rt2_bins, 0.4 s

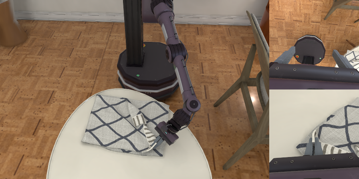R 76 -850 400, -57 -30 -76, -70 67 25, 3. L 372 -49 875, 0 0 -100, 0 -100 0, 110. Camera 86 -1522 1489, -10 69 -71, 99 11 -3

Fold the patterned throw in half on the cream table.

0 132 124 111 128 128 134 252 128 128 128 128 128 128 0
